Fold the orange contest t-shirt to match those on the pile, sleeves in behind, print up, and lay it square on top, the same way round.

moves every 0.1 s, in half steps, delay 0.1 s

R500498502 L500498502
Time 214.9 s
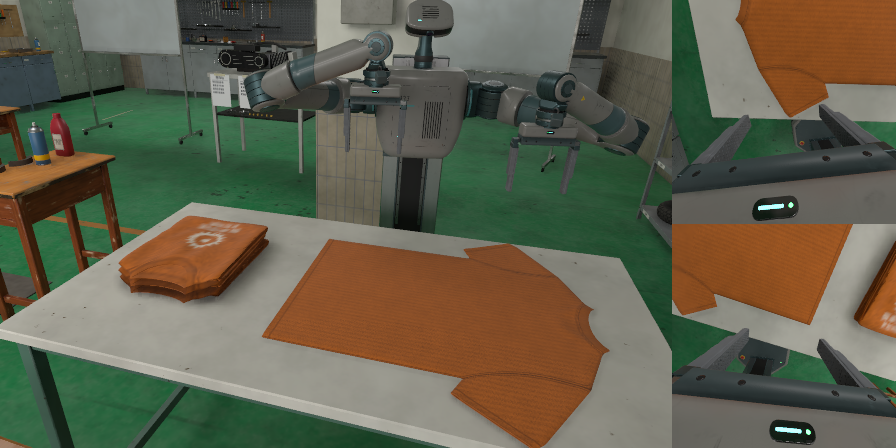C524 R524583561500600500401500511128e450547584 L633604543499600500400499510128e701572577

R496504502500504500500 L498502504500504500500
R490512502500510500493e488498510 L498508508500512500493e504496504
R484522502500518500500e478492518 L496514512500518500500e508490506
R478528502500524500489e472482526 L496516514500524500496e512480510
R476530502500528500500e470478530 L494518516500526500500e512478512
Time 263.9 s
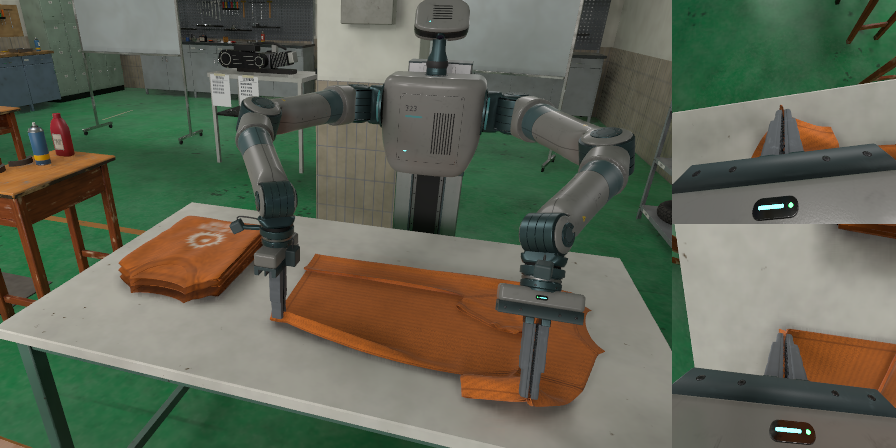C524 R470649465498600495528505596004e450559548 L581638397486586452404500528003e645562493

R504484511489500504500 L515442540496500503500
R504482511486500502500 L516440546496500503500e548460510
R504484513486500502500 L517436552494500503500e555454515
R502484514486500502500e481480518 L522438559494500501500
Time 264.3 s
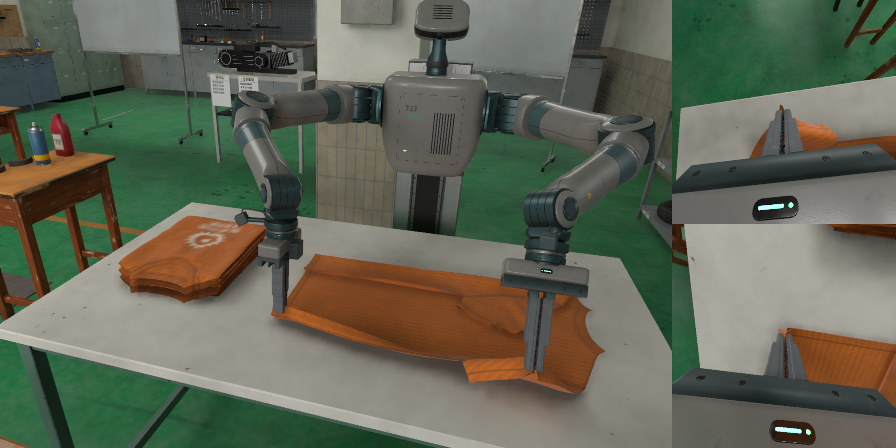C524 R471647466496599488528512595004e446556552 L583629404485585449404500528003e655555495

R502484514487500504500 L525442563494500501500
R505484515487502504500 L528448566496500501500
R505488517485500505500 L528454568494500503500
R507490519483500505500 L525458573492500503500
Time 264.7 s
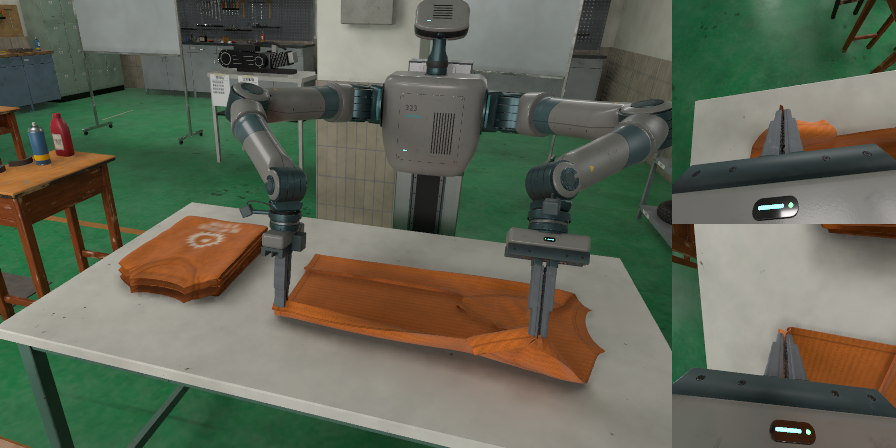C524 R471645468493598480528521594004e442551555 L587620415484583446404500528003e667549499

R504492522481500505500 L525462575490500504500
R506492521478500504500 L524466579490500502500
R504492522479500506500 L526470579490500502500e558490529
R506492521479500506500 L524474579492500501500e556492529
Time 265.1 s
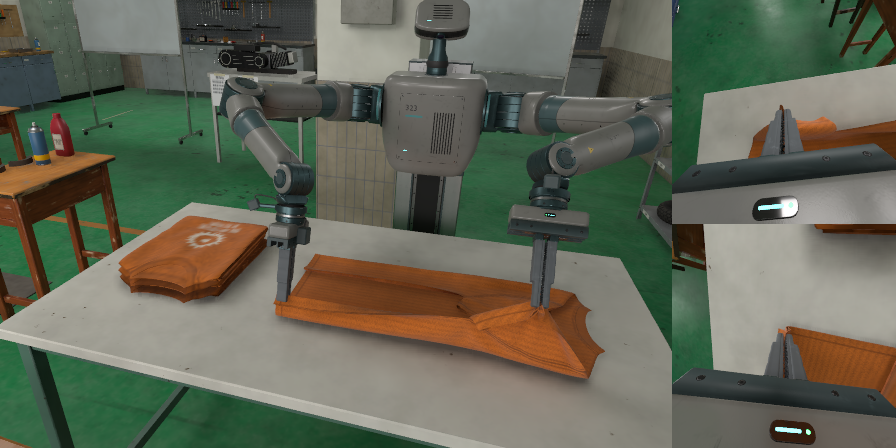C524 R472644471491595471527531591004e439550559 L591615425483579442404500528003e675547503

R505494519479500506500 L525484577492500503500e547496526
R507496517481500505500 L525494575492500503500e547502526
R505500517483500505500 L524510569492500503500
R507502515483500505500 L521522565492500501500
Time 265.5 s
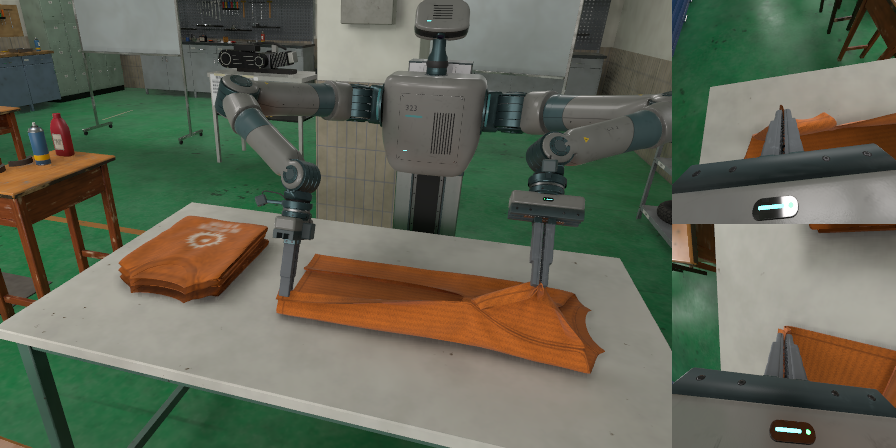C524 R473643474487590459525543587004e434549565 L596613439481575437404499528003e687546510

R505506515483500505500 L518532560492500501500
R505506515483500505500e488514512 L520538557492500501500
R502508514484500503500e488514512 L518540556492500503500
R504506511484500503500e493512507 L518540556492500503500
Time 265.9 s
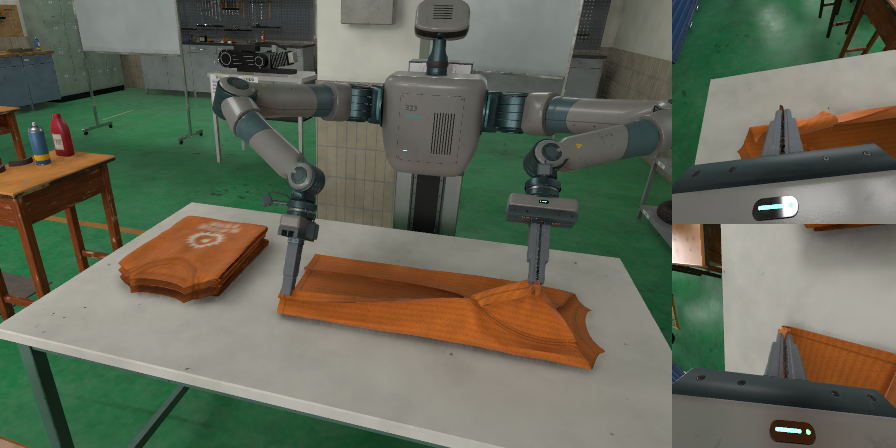C524 R474645477485585450524552582004e431551567 L599619449481572434404500528003e692551512

R504506511486500502500e495516505 L515540554
R502504512487500504500e495518505 L513540553494500501500
R502502512489500504500e495518505 L512538547
R502502510490500504500e491518508 L512538545496500501500
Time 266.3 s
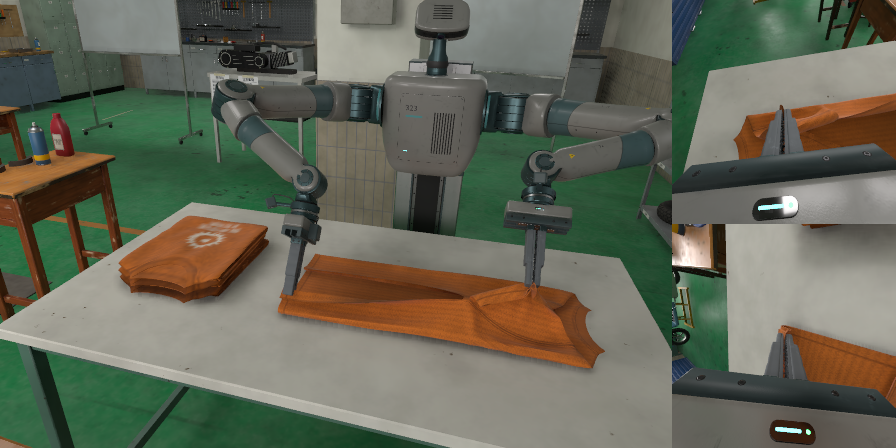C524 R474646478483582445523558578004e430553569 L601625456480570432404499528003e695556514

R502504510492500501500e495518505 L511536541496500501500
R501504508492500501500 L511536539496500501500
R501504508492500501500 L508536537496500501500
R499502506492500503500 L507534531496500501500
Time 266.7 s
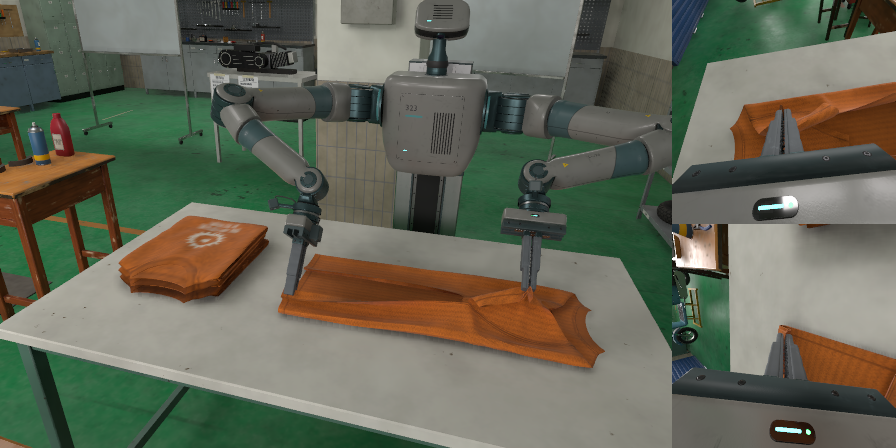C524 R475647479482579441523562575004e429556570 L603632463479568430404500528003e698562516

R499502506492500503500 L507534529
R501502506 L506530523498500500500
R501502504496500501500 L505520517498500500500
hold
